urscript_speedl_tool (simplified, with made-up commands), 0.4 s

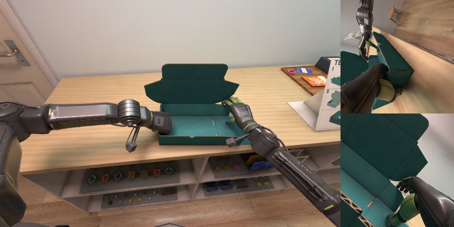R 254 484 473, -12 70 70, -16 -71 68, 78, tips 15 1 123, 22 94 125, 4 94 125, -13 94 122, -27 94 107. L -40 511 401, -9 85 52, -99 -13 5, 6, tips 14 -35 125, 20 -57 125, 4 -57 124, -13 -58 121, -28 -57 109. Base. Head 12 46. Camera 1382, 0 72 70, 100 0 0

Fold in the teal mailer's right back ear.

right: speedl(in_tool([-0.005, 0.003, -0.029, 0.32, 0.02, -0.04]), a=5)
right: rq_move(144)
right: set_thumb([0.001, 0.105, 0.005])
right: set_index([-0.001, -0.048, -0.002])
right: set_middle([0.000, -0.021, -0.001])
right: set_ring([0.000, -0.019, 0.000])
right: set_little([0.001, -0.016, 0.005])
left: speedl(in_tool([0.000, 0.000, 0.000, 0.00, 0.00, 0.00]), a=5)
left: rq_move(255)
left: set_thumb([0.007, -0.066, -0.035])
left: set_index([0.000, 0.031, -0.014])
left: set_middle([0.000, 0.019, -0.008])
left: set_ring([0.003, 0.008, -0.002])
left: set_little([0.003, 0.005, 0.000])
set_base([0.000, 0.000, 0.000])
set_head([0.00, 0.00])
